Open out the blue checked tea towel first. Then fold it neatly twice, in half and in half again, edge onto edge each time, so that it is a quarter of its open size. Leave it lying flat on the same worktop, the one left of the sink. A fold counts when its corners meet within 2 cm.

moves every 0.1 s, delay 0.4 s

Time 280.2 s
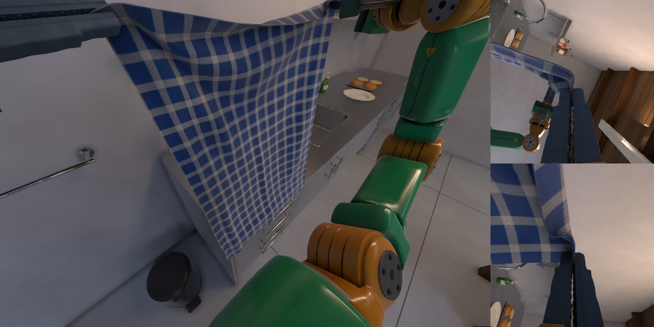C545 R550502366482503598499400503002e571548296 L470503296549497587453415524002e416537212 E458545

R482532523498499499500 L483531522499490508500
R483530522498500500500 L483530522499490508500
R483529522 L484530522500490508500
R483529523498499500500 L485529522501490508500
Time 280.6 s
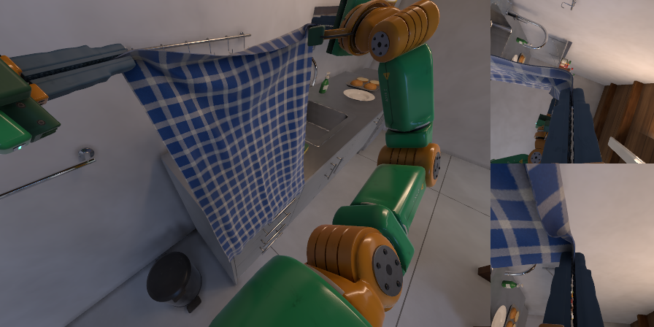C545 R544514375482505598499400505002e573551294 L464514305538501592459411518002e415539213 E458545

R484529523 L484528522500490508500
R484529523498500500500 L485528522500490507500
R485529522 L485529521500491507500
R485529520498500499500 L485529519500492507500
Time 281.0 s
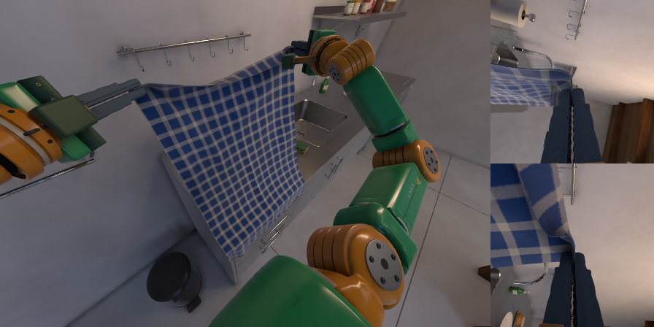C545 R537526386482507598499400507002e572552295 L457527316525505597467406513002e416543217 E458545

R485529519 L486529518500492507500
R484529519498500500500 L485529519500493506500
R484529519498500500500 L485528519499493505500
R484529518498500500500e477499514 L485529519499494505500
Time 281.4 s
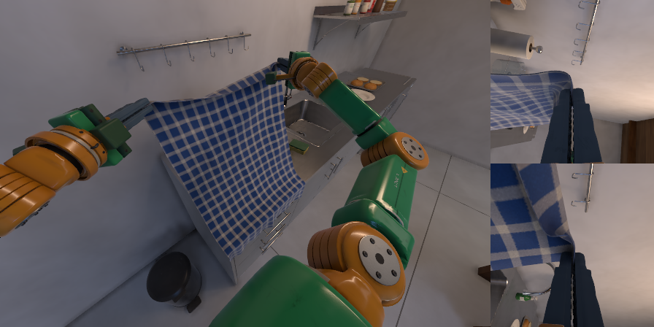C545 R531537395482509598499400509002e569551298 L452537324513506599474404510002e418550223 E458545

R486529517498500500500e478499512 L486529517499494505500
R489528513497500500500 L488529512500496505500
R493529508497500499500 L492529507499497505500
R498529500497499499500 L498529501498498504500
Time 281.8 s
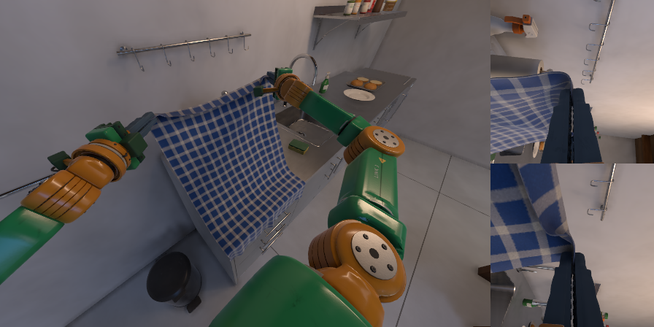C545 R524551405482512598498401512002e562551303 L445551334502508600483402508002e422557228 E458545

R503530494496499499500 L504529495497499504500
R509530489495499499500 L509529489496500504500
R513530486494499499500 L512530485495501504500
R514531483493498499500 L514530484495501503500
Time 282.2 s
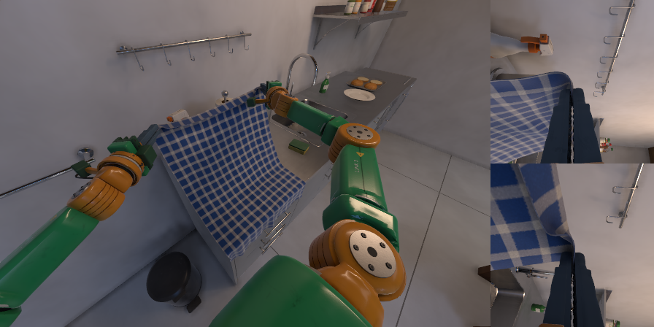C545 R520563411482515597497401515002e555552307 L441563340496509600489401508002e426564231 E458545

R513531483494498499500 L514529484495501502500
R512526485495498499500e511510492 L512524486495501501500e502508498
R510520488496499500500e509512493 L510518488496501501500e500505497
R510517489497499500500e508510494 L508515489497501501500e500504497
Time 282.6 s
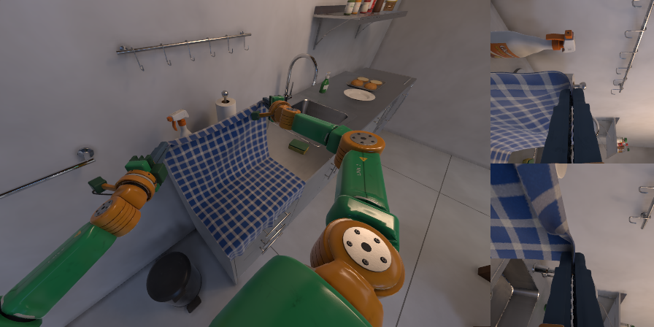C545 R524575407481522596496402521002e558555305 L445575336495514599495401514002e427571230 E458545

R510516489498499500500e507508493 L508514490498501501500
R511516488498499500500e507509493 L508513490498501501500e502504500
R512514488498500500500e507510492 L508512489498501501500e501505497
R514514488498500499500e508509491 L508512489498501500500
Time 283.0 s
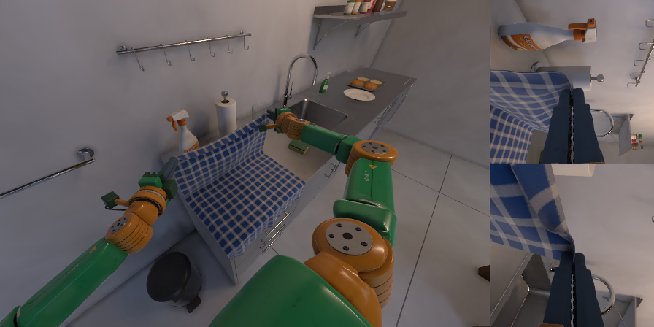C545 R529584403478528594494404527002e564558302 L449585331496520598497402520002e427575228 E458545

R514513488498500499500e508507491 L508512490498502500500
R512512488498500499500e507507492 L508512490497502500500
R515516484498500499500e510509487 L511516486497502501500
R519521479497499499500e512512484 L515522481496502501500
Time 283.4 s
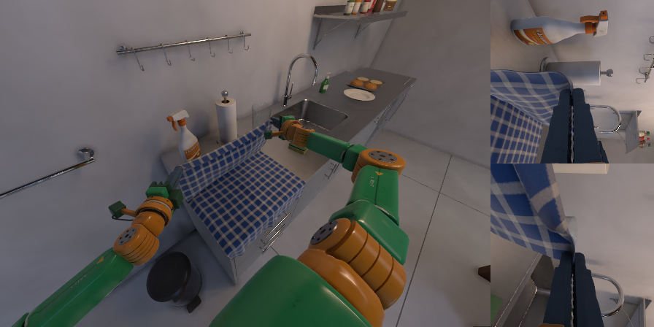C545 R532590399476530592493405529002e567561299 L453590328497522597498403522002e427578226 E458545

R523524476497498499500e513512481 L519526478496503501500
R523524476497498499500e511512482 L520528477495503501500
R521525476497498499500e510509482 L520528477495503500500
R520527477497498499500e508506484 L520528477495503500500
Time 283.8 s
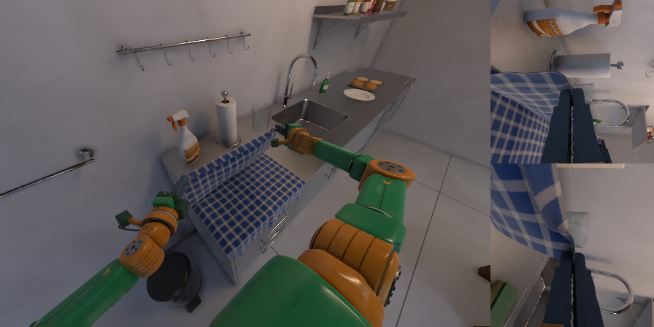C545 R536597394475533591491406532002e571564295 L457597323499526597499403526002e427581224 E458545

R519528477496497498500e507502485 L520529476495503500500
R519527476496497498500 L519529476496503500500
R519526477497498499500 L519527477496503500500
R519525478497498499500 L519525478496503500500
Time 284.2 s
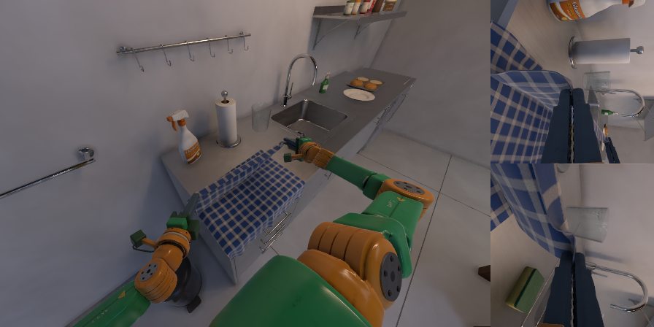C545 R544608385471538588489407536002e576569287 L465608315503532595501405532002e429587220 E458545

R516523480497498499500 L517522480496503500500
R513520483497498499500 L514520483497502500500
R509513488498499499500 L509513488498502500500
L504506494
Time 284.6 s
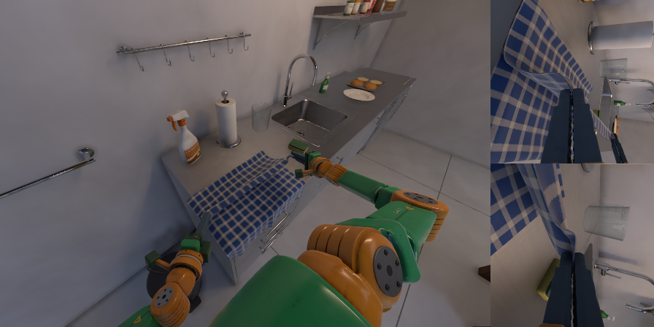C545 R553620377469542585486409540002e579570281 L473620306506537593503407537002e432593215 E458545

hold
hold
hold
hold
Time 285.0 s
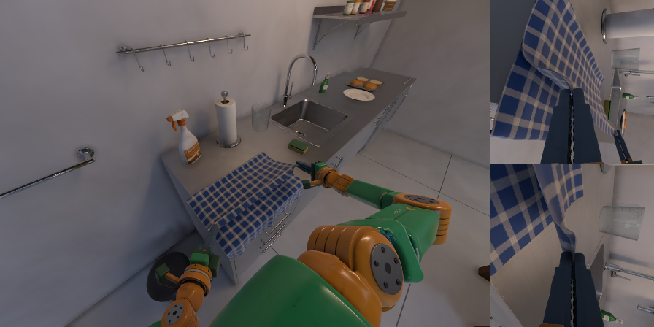C545 R558627371467545583484411542002e580570279 L478627300509541591504409540002e434596212 E458545

R500499498
L500500499
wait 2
L500499499
R497496501 L498496501
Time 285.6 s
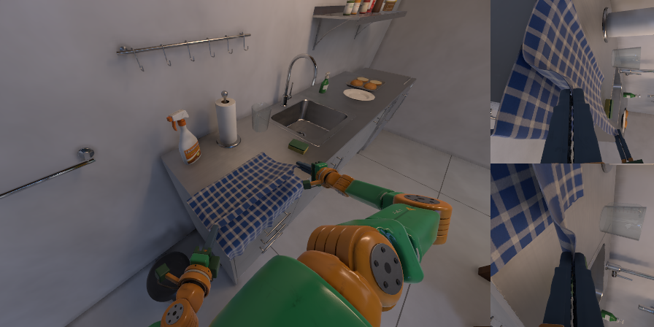C545 R558627371467545583483411542002e580570279 L478627300509541591504409541002e435596212 E458545

R491487508502501500500 L491487508502499500500
R484477516503502501500 L484478516503497500500
R479469521504503501500 L479470522505497500500
R477465524504503502500 L476466525506497500500
R475463525505502502500 L475463526506497500500
R475462525505502502500 L475462526506496500500
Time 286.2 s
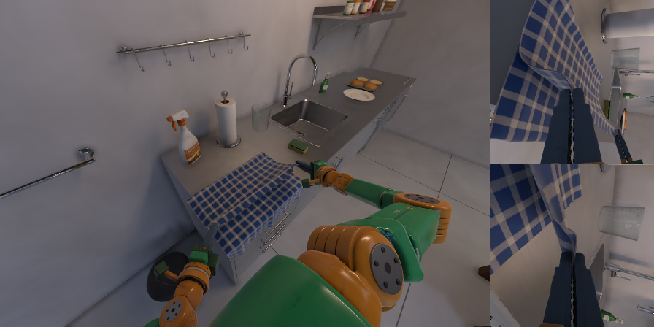C545 R556625373468545583484411542002e580570280 L477625302509540591504408540002e434595213 E458545

R475462524505503502500 L476462525506496500500e492480516
R475462524505503502500 L476462524506496500500
R473461524506503502500 L476460524506497499500
R472459524506503501500 L475459524507497499500
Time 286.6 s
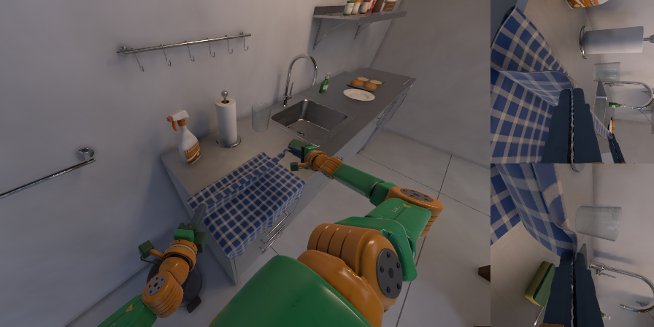C545 R547611383470540587487408538002e578570283 L468612312505534594502406534002e430589218 E458545

R473458524506503501500 L475458524507496499500
R475457522506503502500 L476458522507496498500
R477457519507502502500 L480459520507497498500
R479458516507501502500 L482460517506497499500
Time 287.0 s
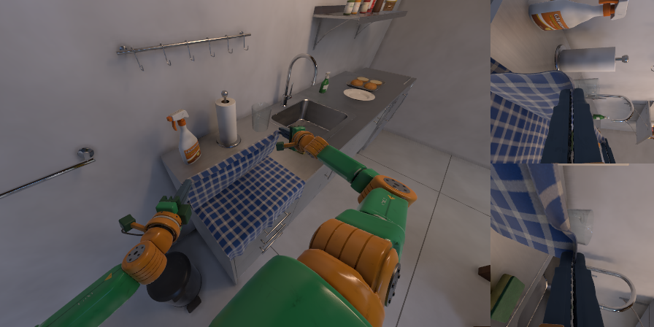C545 R537595394474533591491406532002e572571291 L458595323501527596500404527002e426580224 E458545

R481460514507500501500 L484461514506496499500
R483461512508500501500 L486461512506496499500
R485461510508500501500 L487462510507496499500
R487462509508500502500 L488463509507496499500
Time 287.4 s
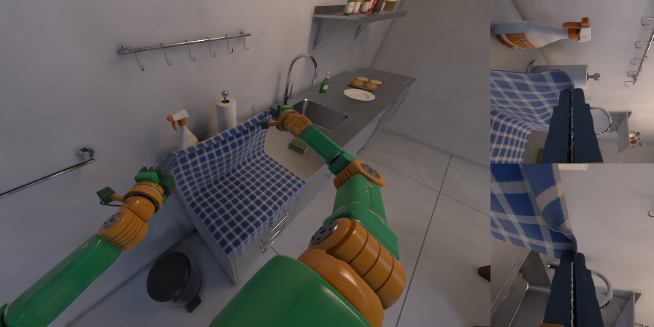C545 R529580403479526594494404526002e562570301 L449580332497519598497402519002e426572229 E458545

R488463507508500501500 L490466508506497499500
R490466505507500501500 L491467506505497499500
R493468503506500501500 L494469503505498500500
R496470501506500501500 L496470501504498500500
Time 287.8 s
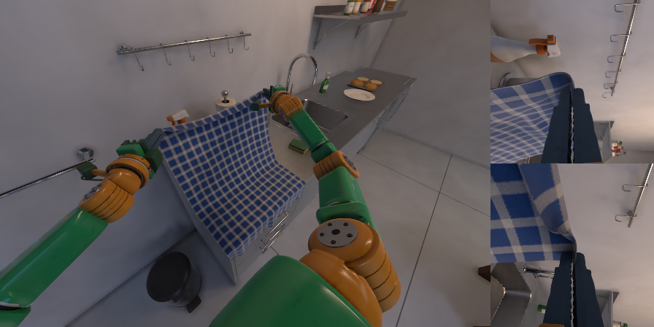C545 R522562410480516597497401516002e552568306 L442562339492511599494401510002e427564233 E458545

R497471500505500501500 L497472500504499500500
R498473499505500501500 L498474500503499501500
R498477499504500501500 L498477500503499501500
R498482498503500501500 L498482499503499500500
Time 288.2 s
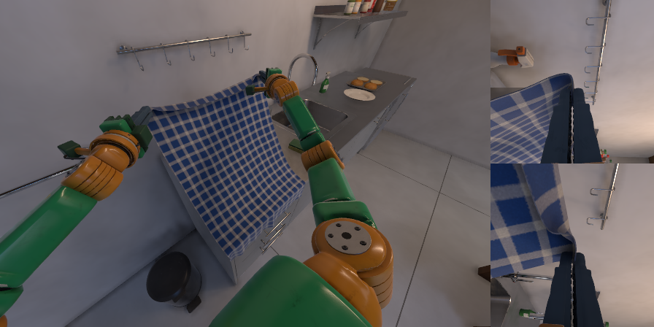C545 R518548413480508598498400507002e545563309 L439549343489504599493400503002e429558235 E458545

R498490498502500500500 L499490498
hold
hold
hold
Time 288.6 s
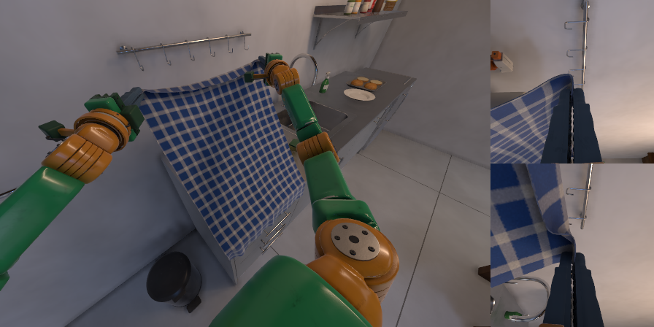C545 R517538415480502598500400502002e541559311 L438538344487500599494400499002e430553237 E458545

R501499496
L500500497
L500500496
hold
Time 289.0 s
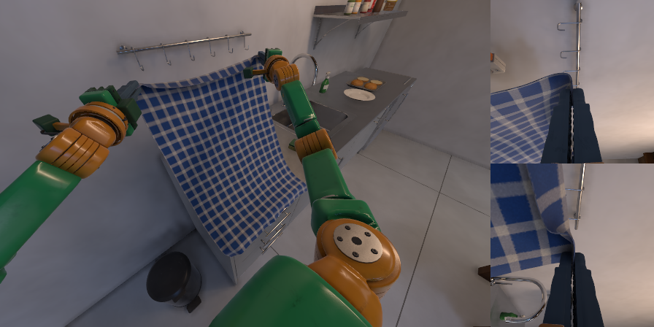C545 R517535415480500598500400500002e540557311 L437536344487499599493400498002e431552237 E458545

hold
hold
hold
hold
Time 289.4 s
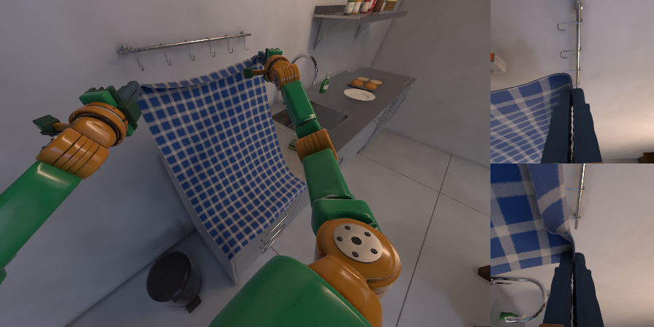C545 R517535415480500598500400500002e540558311 L437536344487499599493400498002e430552237 E458545

hold
hold
hold
hold
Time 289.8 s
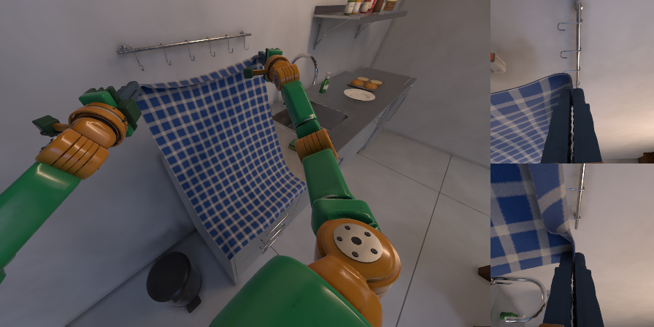C545 R517535415480500598500400500002e540558311 L437536344487499599493400498002e430552237 E458545

hold
hold
hold
hold
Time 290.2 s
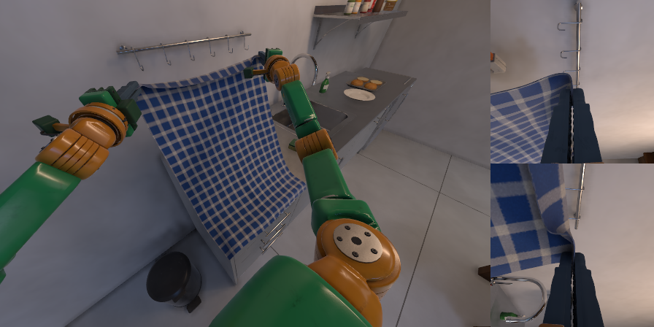C545 R517535415480500598500400500002e540558311 L437536344487499599493400498002e430552237 E458545

R500492497502501501500 L500494497501500500500
R500485497503501501500 L500487497502500501500
R499479496504501500500 L500483497503500501500
R499478496504501500500 L500481497504500500500e503489501
R500479496504501501500 L500482497e504490502
R500482496504501501500 L499485497502500500500e504494502
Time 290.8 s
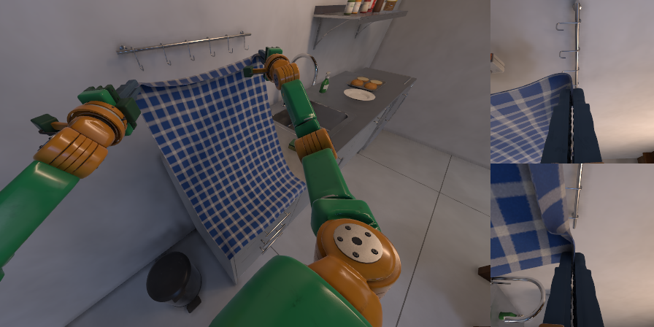C545 R517534415481499598501400499002e540557311 L437534344487498599493400497002e430552237 E458545

R500489496 L500492497e503497502
hold
hold
L500499498501500500500
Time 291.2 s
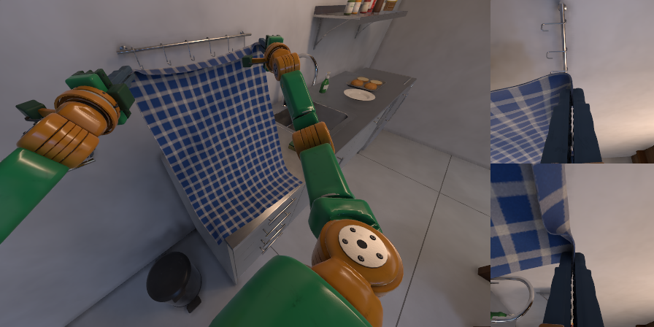C545 R517525415482494598501400494002e538553312 L437527344487495599494400494002e431547237 E458545

L501499497
hold
hold
hold
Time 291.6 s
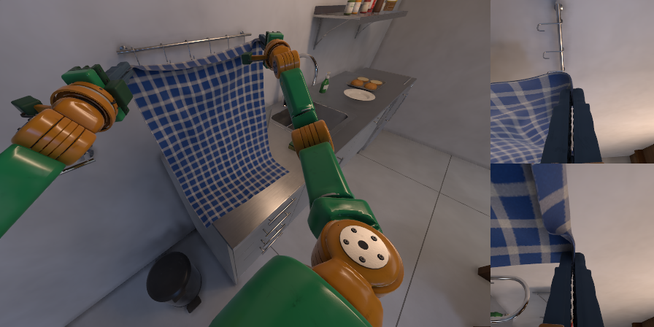C545 R517524415482493598501400493002e537552311 L437526344487494599494400493002e431547237 E458545

hold
R500499496
R501499495
hold
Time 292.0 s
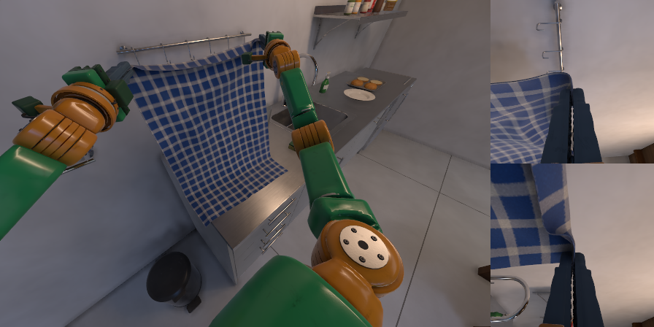C545 R517524415482493598501400493002e537552311 L438526344487493599494400492002e431547237 E458545

hold
hold
hold
hold
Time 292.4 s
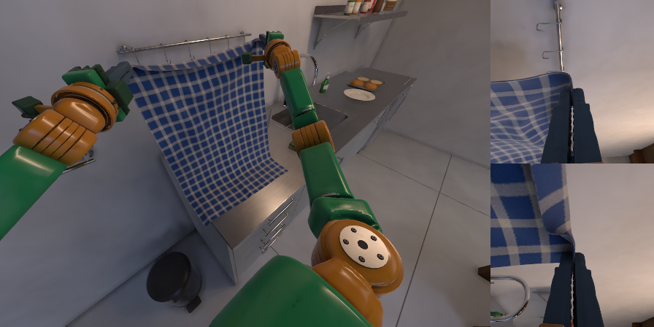C545 R517524415482493598501400493002e537553311 L438526344487493599494400492002e431547237 E458545

hold
hold
R500512496498500500500 L499512498499500500500
R500526497496500500500 L499525498497500500500
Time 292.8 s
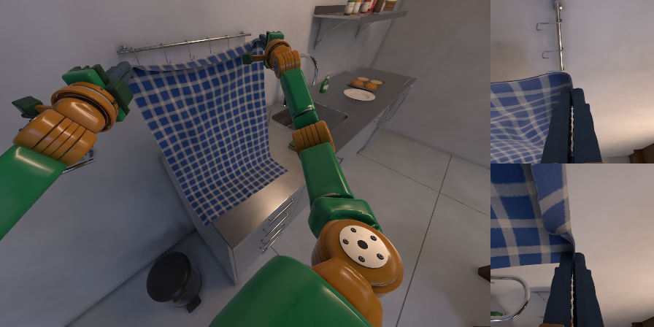C545 R517524415482493598501400493002e537553311 L438526344487493599494400492002e431547237 E458545

R500537498495500499500 L499534498496500499500
R500542498494500499500 L499538499495500499500
R499544498493500499500 L500541499494500500500
R499544498492500499500 L500542498494500500500
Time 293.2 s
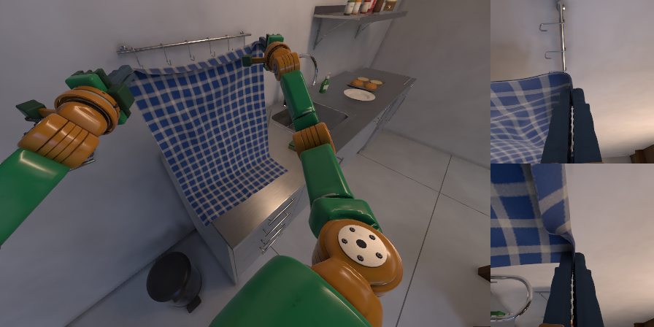C545 R517527414482494598501400495002e538554312 L437529344487494599494400493002e431548238 E458545

R500543497493500498500 L500541497494500499500
R500541496493500498500 L500540497495500499500
R502539494493500499500 L502538495495500500500
R504538492493499499500 L504536493495501500500
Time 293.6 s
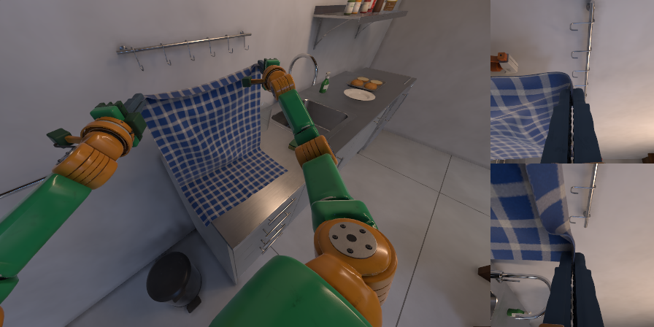C545 R517544415482503598500400503002e541561310 L437545344487501599493400501002e430556237 E458545

R508536489493499499500 L508535490495502500500
R512535487493500499500 L511535488495503501500
R513534485493500499500 L513534486495503502500
R514534484494499499500 L513534484495503501500
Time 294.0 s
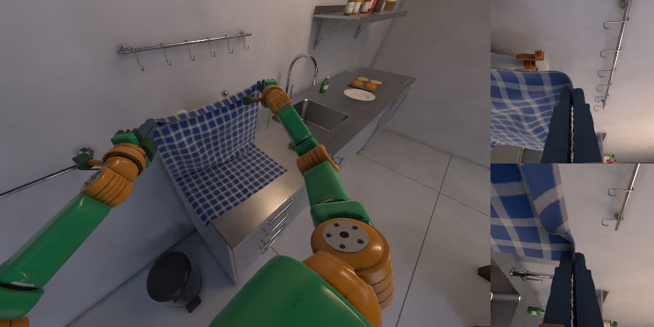C545 R517561414482512598498401512002e543567309 L437562344487508599493401507002e430564236 E458545

R514534483494499499500 L514534483494503501500
R515533482494498499500 L515533483494503501500
R518533480494498499500 L516532481494503501500e499510492
R521533477494498499500 L519532478494503501500e499510491
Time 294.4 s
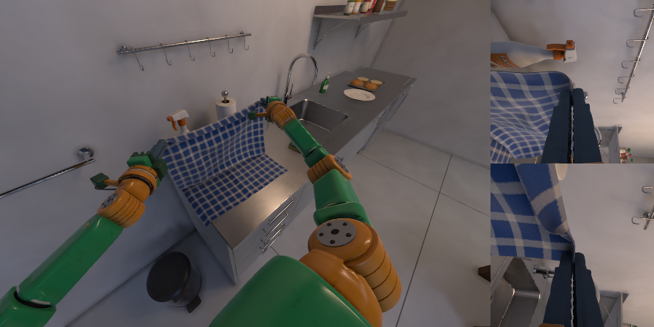C545 R521576410481521596496402521002e550571306 L442576340490515598495401514002e429571233 E458545

R523532475494498498500 L520532476494503501500
R522531474494497498500e521498484 L521531476495504501500
R522529475495497498500e517503483 L521530476495504501500
R522528476496498499500e514505483 L520529477495503501500
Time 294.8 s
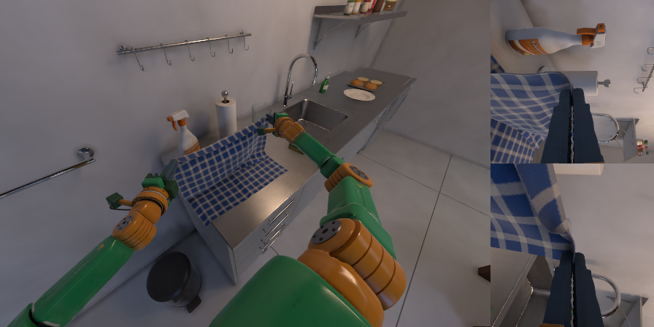C545 R528590404478528593494404528002e559573301 L448590333494522597497402522002e429577229 E458545

R522527477496498499500e513502484 L519528477495503500500
R521527477496498498500 L519528477495503500500
R521526477497498498500 L519527477495503500500
R521525477497498499500 L519527477495503500500
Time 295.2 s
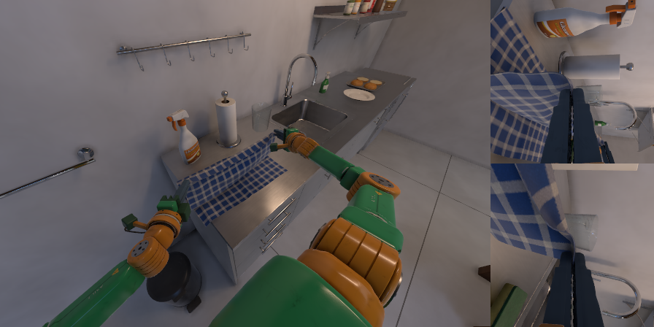C545 R536603394474536590490407534002e569573294 L457603324498529596500404529002e429583224 E458545

R520525477497498499500 L518526478496503500500
R518523479497498498500 L517524480496503500500
R516519482497499499500 L515520482496502500500
R513516485497499499500 L512517485497502500500
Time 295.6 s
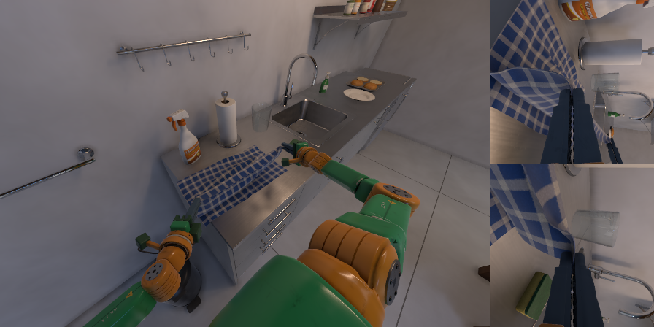C545 R544615386471540587487409538002e574573287 L465615315502535594501406535002e431589219 E458545

R507509490 L507510491
R502503496
hold
hold
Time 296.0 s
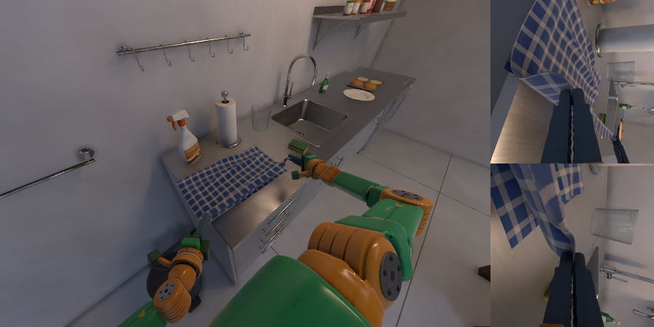C545 R551624378469544584485410542002e577572284 L471624308505540592502408540002e433594215 E458545

hold
hold
hold
R499499499 L500499499
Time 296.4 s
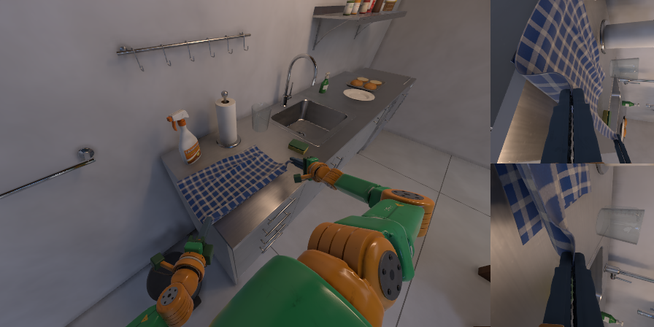C545 R552626377469545583484411543002e577572283 L472626306506540591503409540002e434595214 E458545

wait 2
L500500499
R500498498
R499496500 L499497500
R493485506501501500500 L493486506501499500500
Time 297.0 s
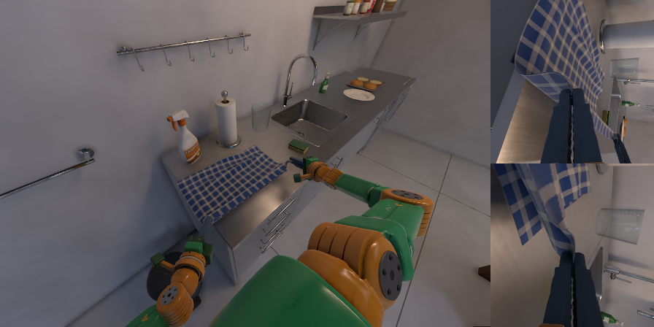C545 R552626377469545584484411543002e577572283 L472626307506540591503409540002e434595214 E458545

R487474513503502501500 L486475514503498500500
R482465518504503501500 L481466519505497500500
R479460521505503502500 L479461521506497500500e490482515
R478457522505503502500 L478457522506496500500
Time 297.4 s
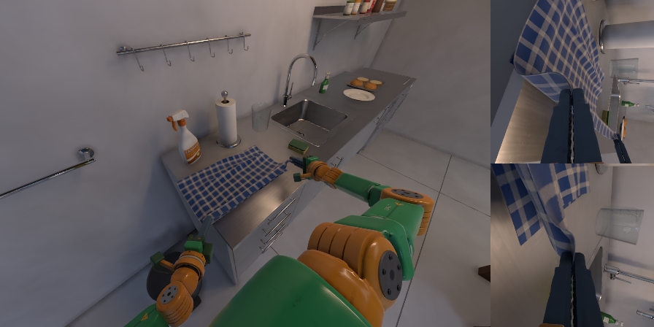C545 R552625378469545584484411543002e577571284 L472625307505540591503409540002e434595215 E458545

R477456522506503502500 L478455523506496500500
R476455522506502502500 L478454523507496500500
R476454522507502502500e486489522 L478454523508496500500
R476456521507502502500e484488522 L479457521507496499500
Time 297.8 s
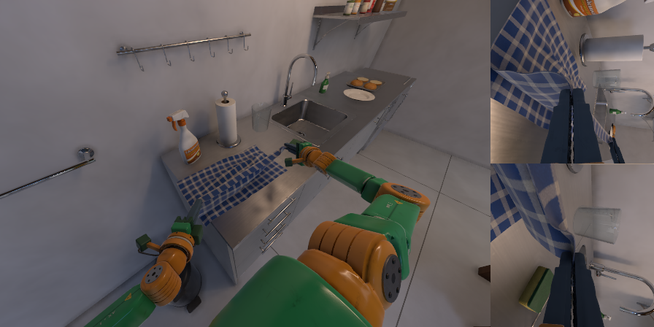C545 R544610386472541587488409539002e576571286 L464610315502535594501406535002e430589219 E458545

R478458519507502502500e481495521 L480459520507496499500
R478456518507502502500e478502518 L480457519507496499500
R479451518508502502500e473505519 L481452518508497499500
R480447515509501502500 L483448515508498498500
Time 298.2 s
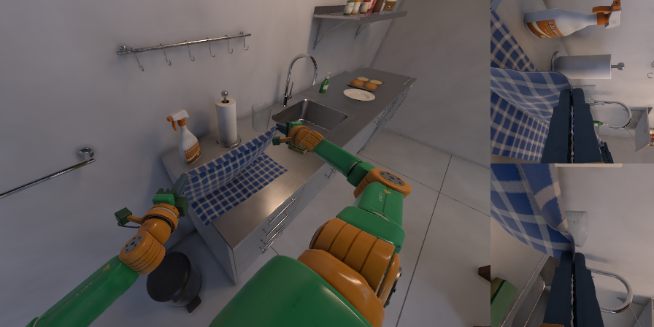C545 R535592396475532591491405531002e571569293 L455592326497526596499404526002e427580225 E458545

R484446510510500502500 L487448510508499498500
R489446505510500502500 L491448505508499498500
R492446503510501502500 L493448503508500498500
R493448502510501501500 L494448501507501497500
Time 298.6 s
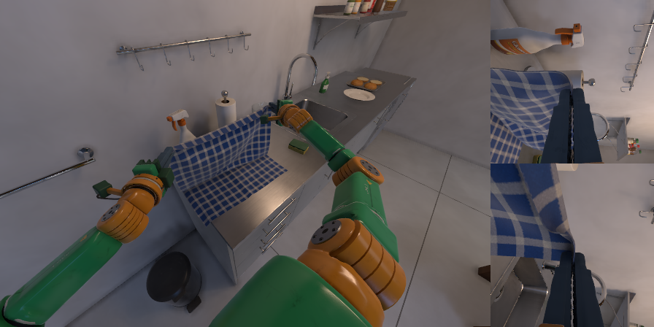C545 R527573405479523595495403523002e562568301 L447573334493518598496402517002e427571230 E458545

R493450500509500501500 L495450500507502497500
R495453498507500501500 L496454498506502497500
R498456495505500501500 L499457496505502496500
R502458491504499501500 L503459491504503496500
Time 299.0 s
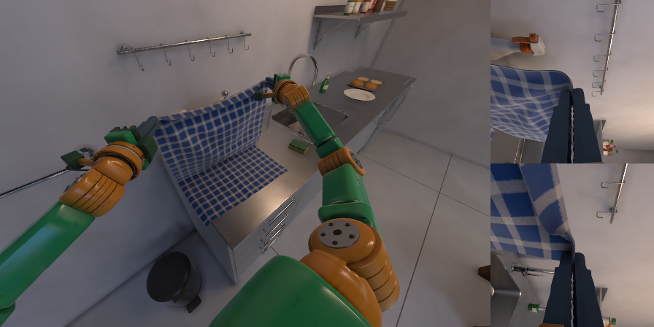C545 R523551408480511597498401511002e555566306 L444552337493508599493401508002e426562233 E458545

R506460487504499501500 L508461486504503496500
R510462483503499500500 L511463482504504495500e498480495
R512466480503499500500 L513467481503505495500e497483493
R513472480 L513473480502505496500
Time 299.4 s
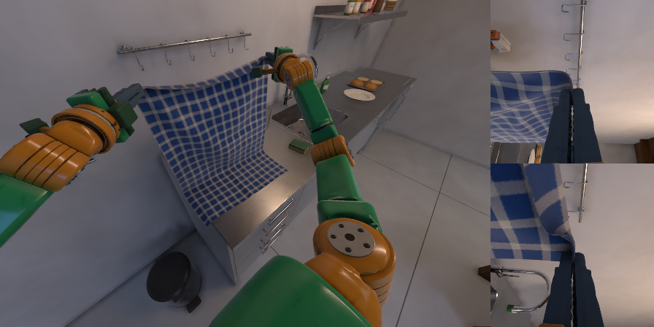C545 R522532408480504598499400504002e549560309 L443533337497502600488401501002e426552233 E458545

R512479481 L513479481501505496500
R512484482500499500500 L513484482501505497500
R513488482 L513488482501505497500
R514490481500498500500 L514491481500505497500
